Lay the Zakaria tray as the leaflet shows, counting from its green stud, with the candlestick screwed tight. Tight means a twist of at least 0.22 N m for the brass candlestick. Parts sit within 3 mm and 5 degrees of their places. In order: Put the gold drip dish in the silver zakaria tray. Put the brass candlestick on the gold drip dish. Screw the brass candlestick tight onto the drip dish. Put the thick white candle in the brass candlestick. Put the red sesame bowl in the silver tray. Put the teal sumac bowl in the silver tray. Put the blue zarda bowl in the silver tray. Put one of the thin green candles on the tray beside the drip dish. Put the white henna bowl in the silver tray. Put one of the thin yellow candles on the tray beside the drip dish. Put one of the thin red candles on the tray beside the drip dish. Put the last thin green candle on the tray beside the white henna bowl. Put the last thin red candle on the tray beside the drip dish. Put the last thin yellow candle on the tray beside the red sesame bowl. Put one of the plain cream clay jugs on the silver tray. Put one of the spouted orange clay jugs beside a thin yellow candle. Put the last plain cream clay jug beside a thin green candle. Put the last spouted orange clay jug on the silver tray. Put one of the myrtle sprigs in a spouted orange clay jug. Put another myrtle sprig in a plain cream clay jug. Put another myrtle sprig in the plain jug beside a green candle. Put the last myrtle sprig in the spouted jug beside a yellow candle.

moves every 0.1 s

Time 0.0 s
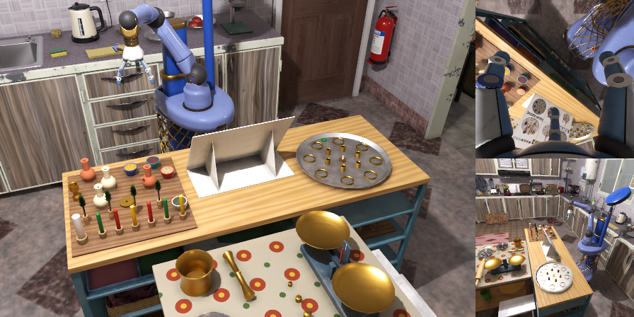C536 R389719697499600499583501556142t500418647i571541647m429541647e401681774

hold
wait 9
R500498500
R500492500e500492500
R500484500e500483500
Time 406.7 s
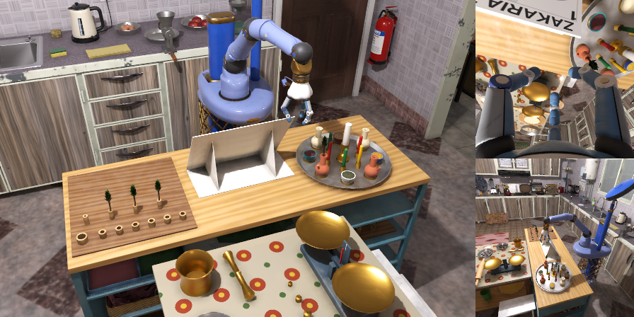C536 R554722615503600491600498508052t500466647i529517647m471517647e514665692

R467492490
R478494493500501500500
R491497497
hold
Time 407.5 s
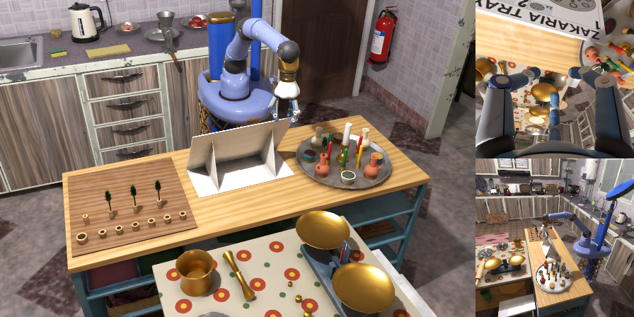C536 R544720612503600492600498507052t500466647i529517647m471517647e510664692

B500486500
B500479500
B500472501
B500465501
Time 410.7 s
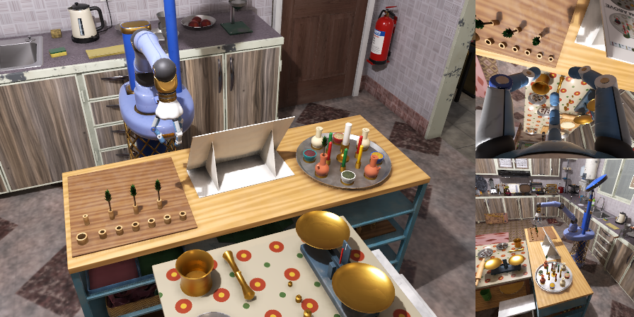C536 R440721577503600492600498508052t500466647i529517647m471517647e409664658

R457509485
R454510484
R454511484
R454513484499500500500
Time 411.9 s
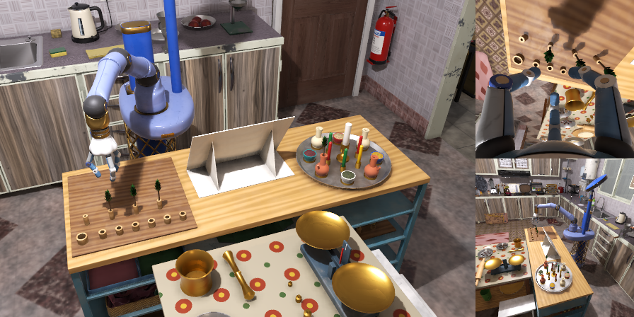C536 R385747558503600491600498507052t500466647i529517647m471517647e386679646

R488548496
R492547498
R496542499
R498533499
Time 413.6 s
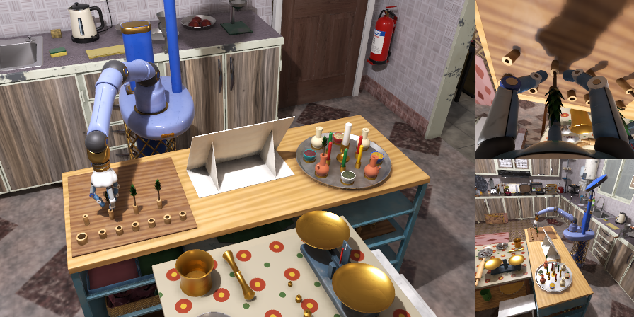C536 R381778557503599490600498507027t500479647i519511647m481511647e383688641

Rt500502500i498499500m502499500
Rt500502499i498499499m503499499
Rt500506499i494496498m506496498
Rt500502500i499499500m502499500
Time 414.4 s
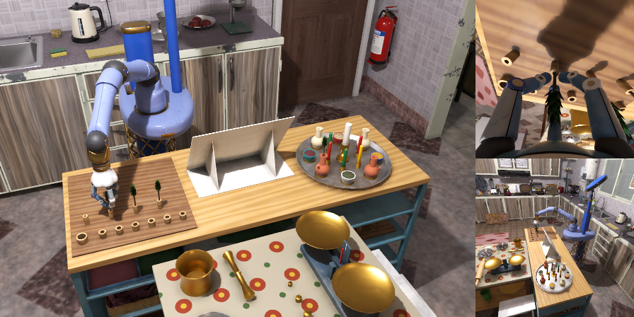C536 R382778558503599490600498507014t500486647i513508647m487507647e383688641

Rt500505500i495497500m505497500
Rt500505500i495497500m505497500
Rt500505500i495497500m505497500
Rt500505500i495497500m506497500
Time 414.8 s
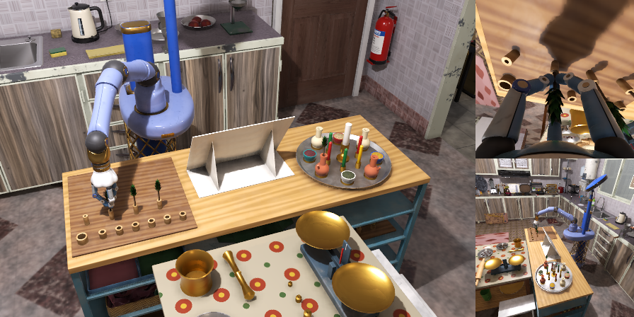C536 R382778557503599490600498507003t500491647i509505647m492505648e383688641

Rt500501499i498499499m502499498
Rt500504497i494497496m507496495
Rt500507495i490495493m511494492
Rt500509495i488493493m513492492
Rt500507497i491495495m511494494
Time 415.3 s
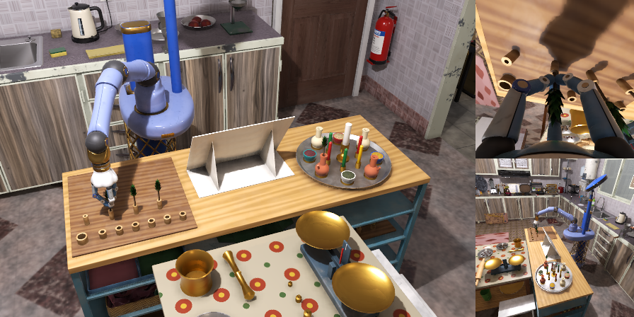C536 R382778557503599490600498507001t500492646i507504646m493504647e383688641

Rt500506497i493496496m509495495
hold
Rt500506497
R500498500
R500493500
R500485500
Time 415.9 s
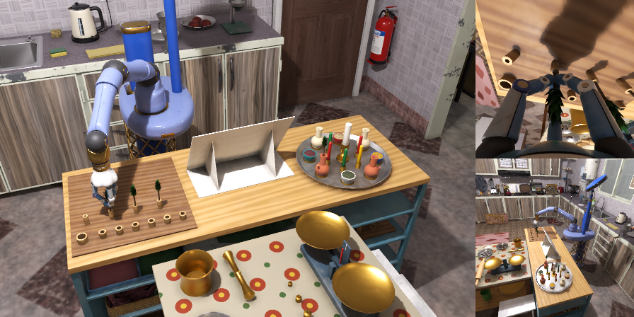C536 R382777557503599490600498507001t500491646i508504647m493504647e383688641

R500474501
R502466503
R512464514
R524465527
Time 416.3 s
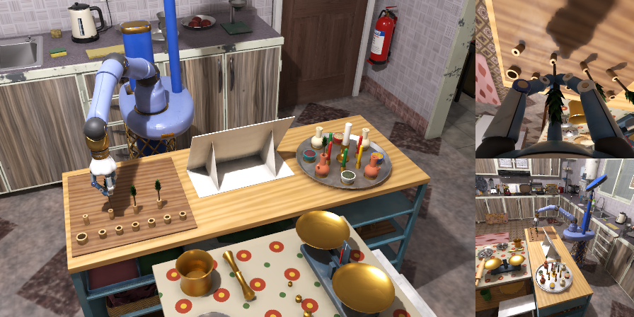C536 R384764560503599489600498507001t500491646i508504647m493504647e384680646

R531468535501500500500i492495495m509494495
R533472537t500507496i490494494m510493494
R533474538t500508496m511493493
R534475538i489494494m512493493
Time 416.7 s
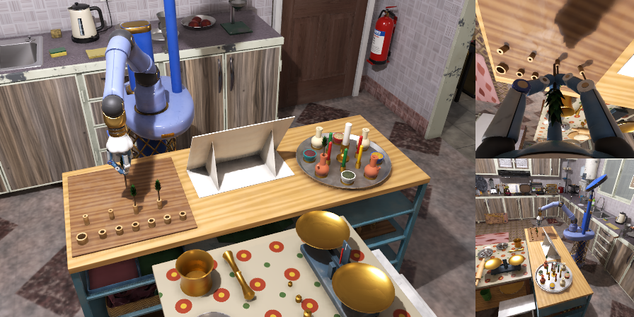C536 R397751575502599489600498507001t500491646i508504646m493504647e390663659

R534476538502500500500
R534479538
R535484539i489494493
R537489542
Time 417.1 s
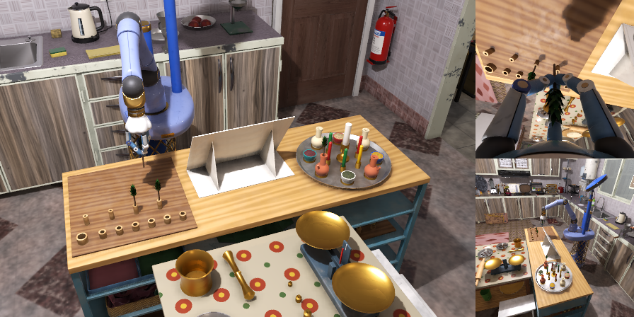C536 R412742592502599490600499507001t500491646i507504647m493504647e396652673

R538491542502500500500
R537492541
R536492540
R533493538
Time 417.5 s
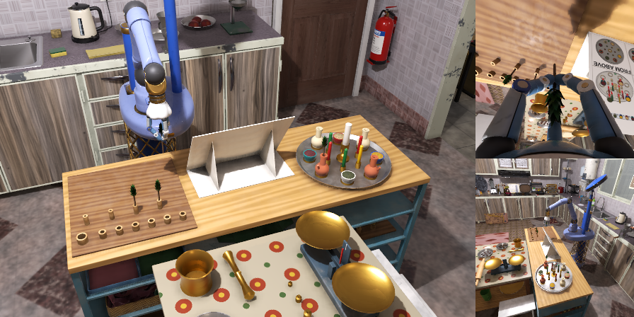C536 R429738609502600491600499507001t500491646i507504646m493504647e400646686

R527494531
R521495523
R512498513i491495495m510494494
R504499504501500500500t500506497i493496496m508495495
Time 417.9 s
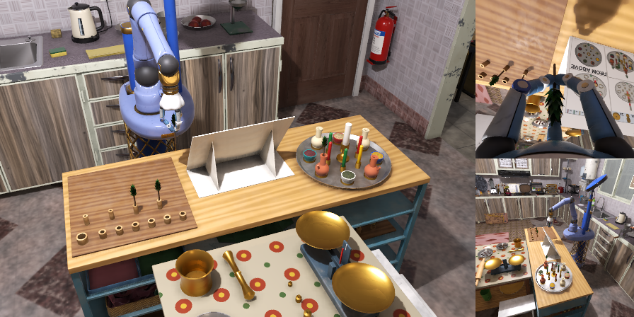C536 R438736620502600491600499507001t500491646i507504646m493504647e402644693

R500500500
hold
hold
B500502500
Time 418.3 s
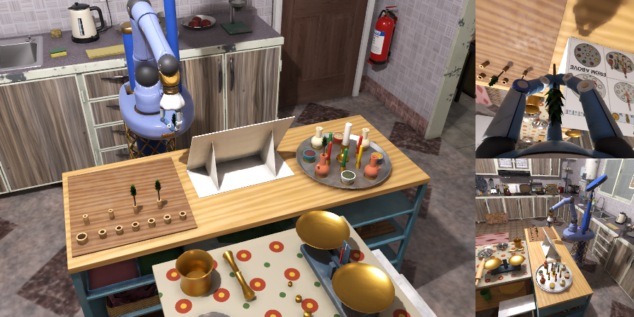C536 R438736620502600492600499507001t500491646i508504647m492504647e402644693

B500507500
B500513500
B500518500
B500523500
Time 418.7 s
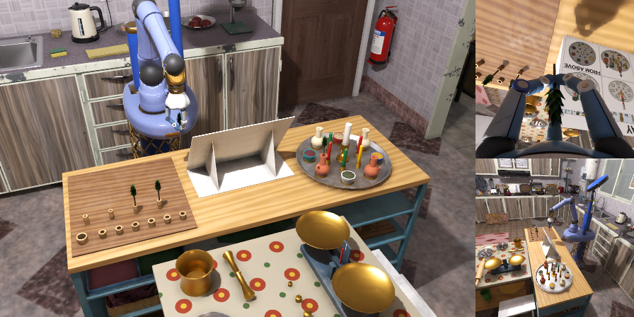C536 R444736622502600492600499507001t500491646i508504647m492504647e407644694

B500527500
B500532500
B500536500
B500541500
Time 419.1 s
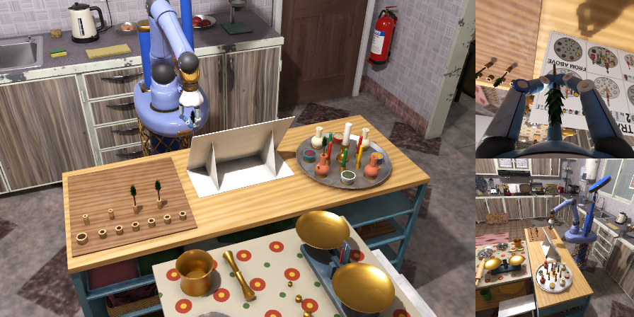C536 R457736626502600492600499507001t500491646i508504647m492504647e420644699

B500544500
B500547500
B500550500
B500552500
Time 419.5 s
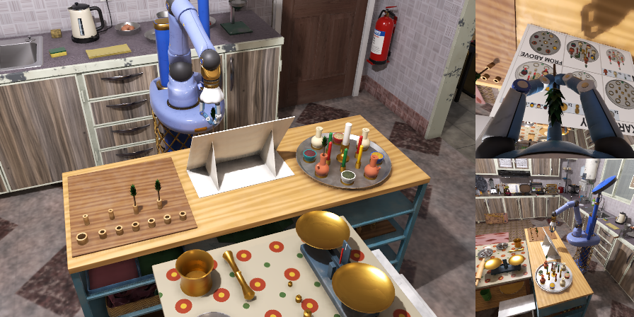C536 R477736633502600492600499507001t500491646i508504647m492504647e439644705

B500552500
B500554500
B500555500
B501555500
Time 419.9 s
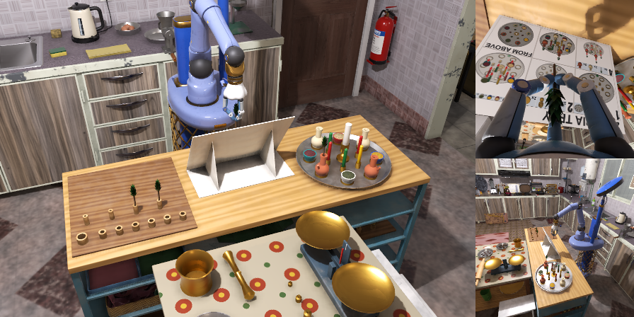C536 R500736641502600492600499507001t500491646i508504647m492504647e461644713

B501553500
B500554500
B500552500
B500550500
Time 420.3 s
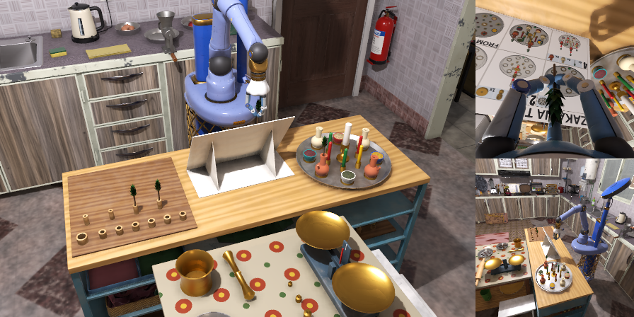C536 R522736648502600492600499507001t500491646i508504647m492504647e483644720

B500547500
B500545500
B500540501
B500538500
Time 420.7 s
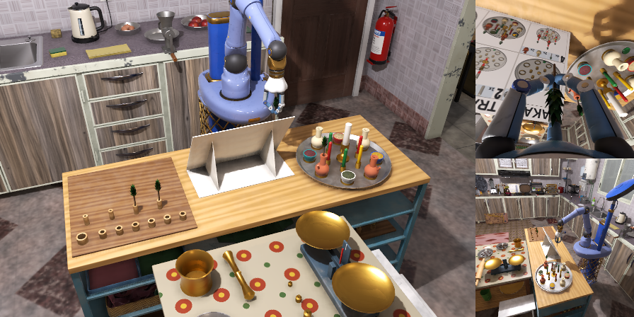C536 R539736654502600492600499507001t500491646i508504647m492504647e501644726

B500533500
B500528500
B500523500
B500519500
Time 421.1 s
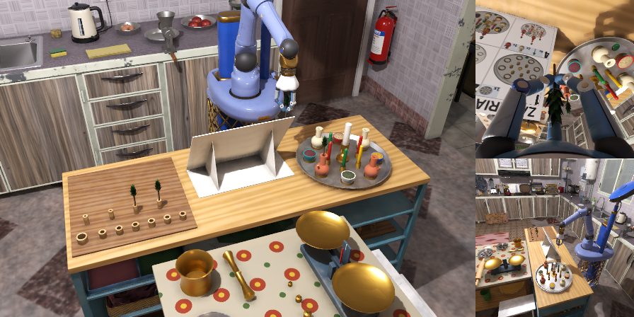C536 R550736658502600492600499507001t500491646i508504647m492504647e513644731

B500514500
B500508500
hold
hold
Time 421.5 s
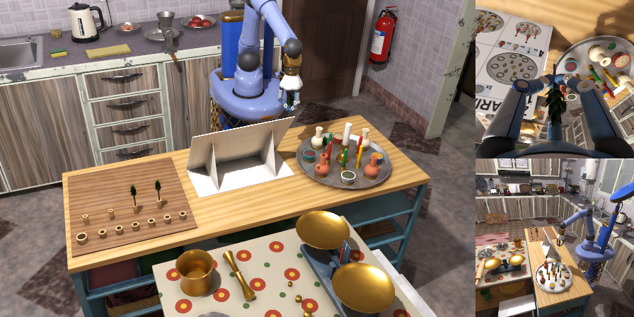C536 R553736659502600492600499507001t500491646i508504647m492504647e517644732

hold
hold
R507500501
R515500502
R525501504
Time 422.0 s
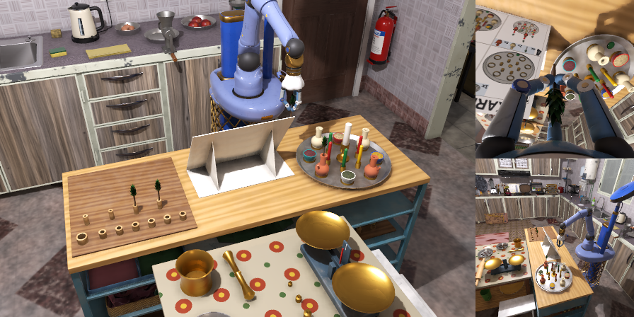C536 R556736659502600492600499507001t500491646i508504647m492504647e518644731

R534502506
R542502507
R548502507
R550502508501500500500
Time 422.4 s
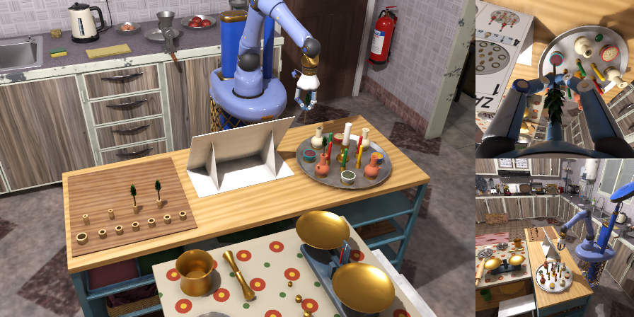C536 R573737662501600492600499507001t500491646i508504647m492504647e523647726

R550502508i492496495m509493495
R549502508
R549503508t500507497i491495495m510493494
R550505508i492496495m509494494
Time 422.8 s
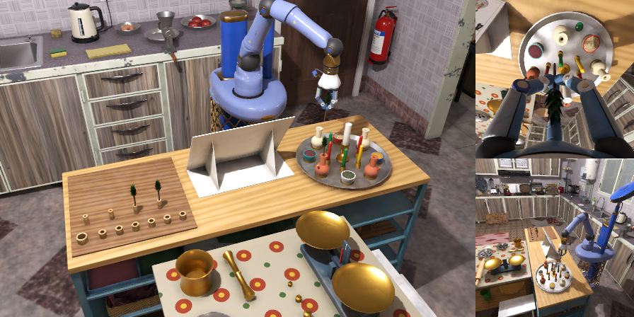C536 R595738665501600494600500507001t500491646i507504646m492504647e533652718

R550507508i491495495m510493494
R549508508500500499500t500508496i490494494m511493493
R549508508t500509496
R549509508501500499500t500509495m512493493
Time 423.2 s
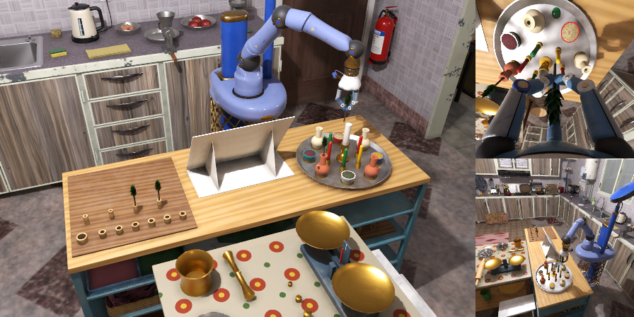C536 R617742669501600494600500507001t500491647i507504646m492503647e548661713

R548510508
R547512508
R542514507
R530517504
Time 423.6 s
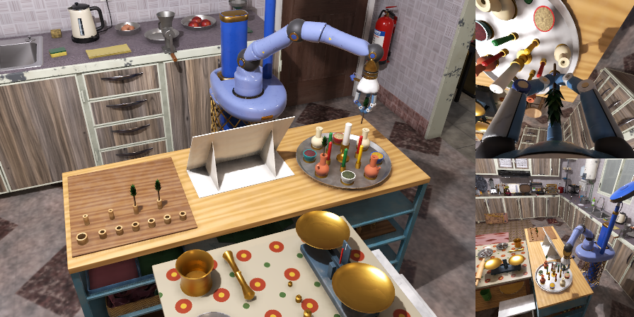C536 R637747672501600495600500507001t500492646i507504646m493504647e563675711

R516518502
R506512500
R501506500t500506497i493496496m508494495
hold
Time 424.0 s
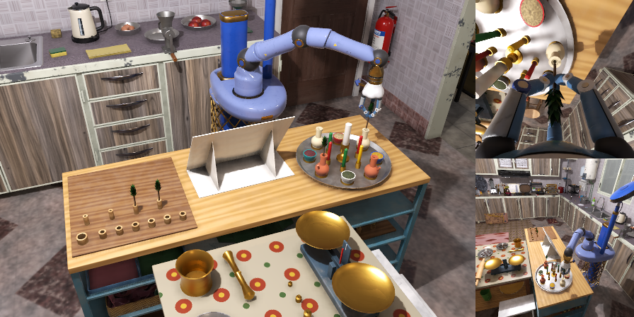C536 R641753673501600495600499507001t500491646i508504646m492504647e567679710

hold
hold
R500500500
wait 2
R499501500499500500500
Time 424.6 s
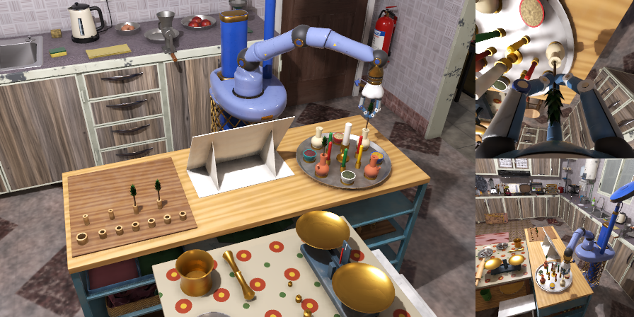C536 R641753673502600495600499507001t500491646i508504646m492504647e567679710

R498502502497500498500
R498502503
R499501501
R500503500
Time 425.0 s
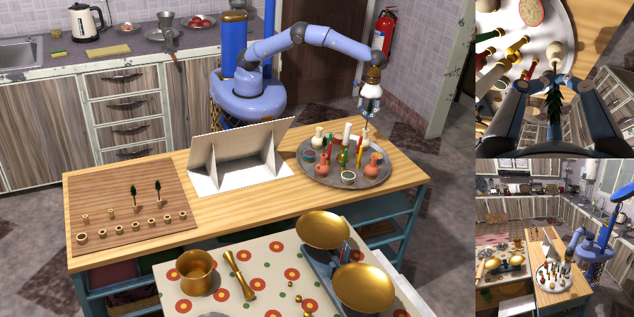C536 R641754673503600492600497507001t500491646i508504646m492504647e565677711

R500504500
R499504500
R500505500
R500505500
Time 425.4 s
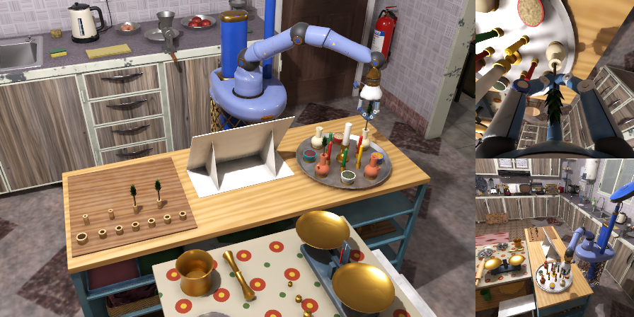C536 R641756673503600492600497507001t500491646i508504646m492504647e566677711

R500505500
R500505500
R500505500
R500505500
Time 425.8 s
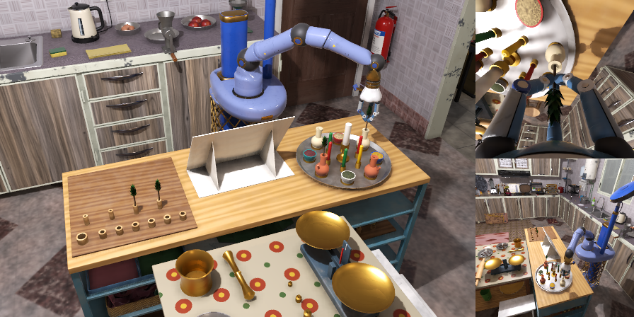C536 R641758673503600492600497507001t500491646i508504646m492504647e566678711

R499505500
R499505500
R500505500
R500505500
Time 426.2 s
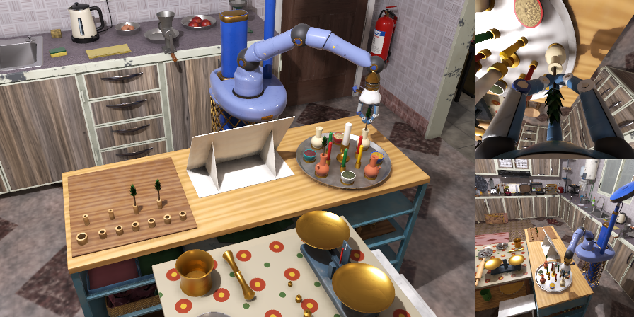C536 R641760673503600492600497507001t500491646i508504646m492504647e566678710

R500505500t499506497m509495495
R500504500
R500505500
R500505500
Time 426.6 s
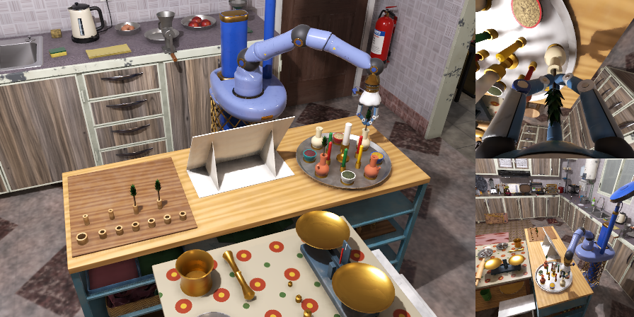C536 R641763673503600492600497507001t500491646i508504646m492504647e566679710

R500505500
R500505500
R499505500
R499505500
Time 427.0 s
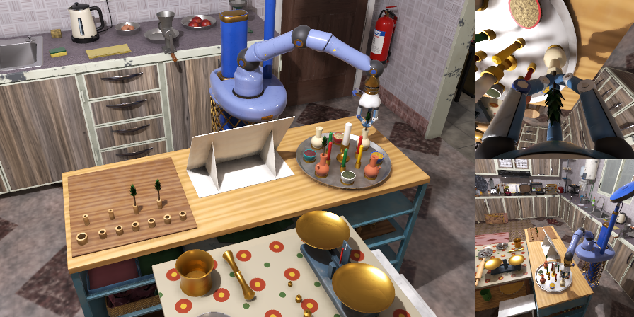C536 R641765673503600492600497507001t500491646i508504646m492504647e567680710

R500505500
R500500500i494497497
Rt499507496i493496496m510494493
Rt499507496
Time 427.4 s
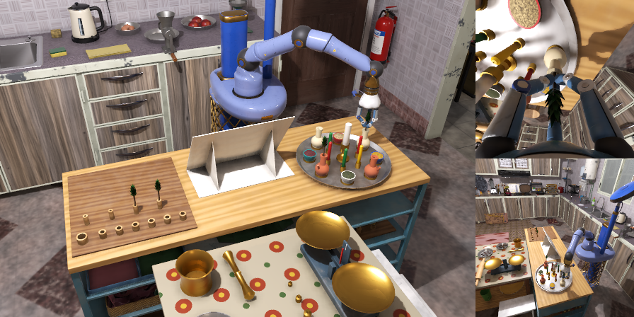C536 R641765673503600492600497507001t500491646i508504646m493504647e567680710

Ri492496496m510494494
Rt499507497
hold
Rt499507497i493496496
Rt500503498i496498498m505497497
Rt500500499i500499500m500500499
Rt500499500i501500500m499500500
Rt500498500i502501500m499501500
Rt500498500m498501500
Rt500497500i503502500m497502500
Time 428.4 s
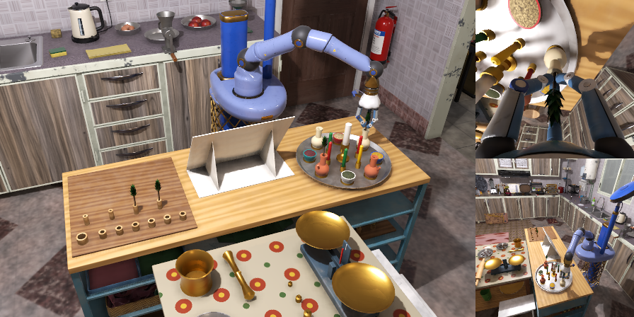C536 R641766673503600492600497507006t500489646i510505647m490505647e567680710

Rt500491500i508505500m492505500
Rt500486500i512507500m488507500
Rt500483500i515509500m485509500
Rt500485500i514508500m486508500
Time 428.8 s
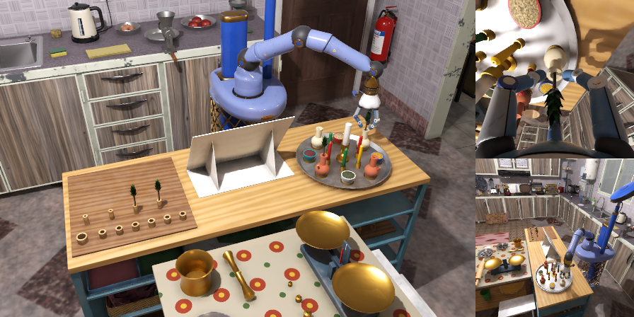C536 R641766673503600492600497507036t500473646i522512647m478513647e567680710

hold
hold
Ri502502500
hold
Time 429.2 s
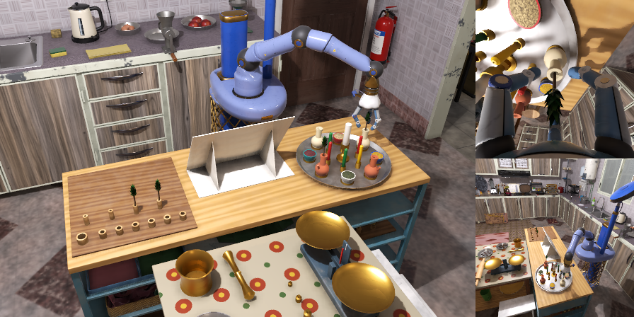C536 R641766673503600492600497507051t500466646i529517647m471517647e567680710

R500495500
R500489500
R500479501
R500469501
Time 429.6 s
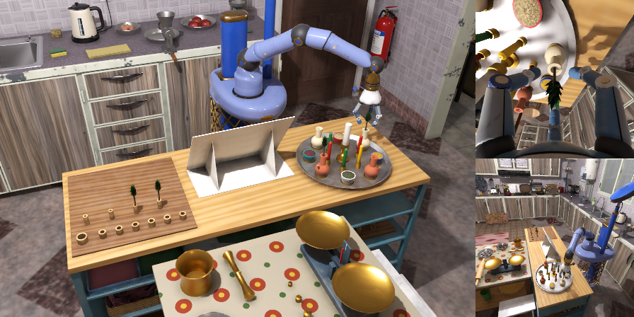C536 R641759673503600492600497507052t500466646i529517647m471517647e566678710

R496460498
R490455494
R479457487
R468466480
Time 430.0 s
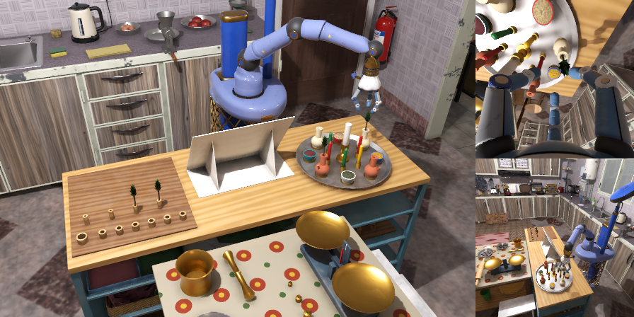C536 R634741669504600492600497507052t500466646i529517647m471517647e561672712

R460472475499500501500
R458474474
R457475474
R458477473
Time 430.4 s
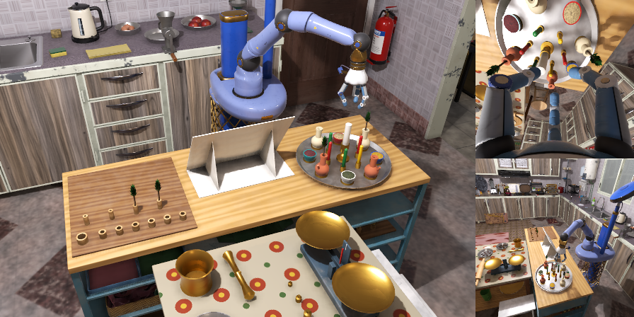C536 R616730658503600491600497507052t500466646i529517647m471517647e549663711

R458479473
R457480473500500501500
R455484473
R455489472
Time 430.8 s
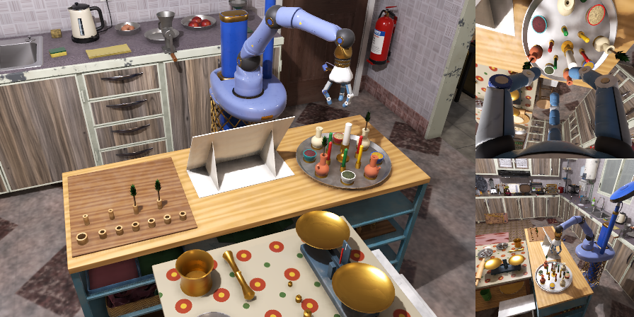C536 R597722646503600491600498507052t500466646i529517647m471517647e538659710

R454492471500500501500
R454492471
R454492471
R456493472
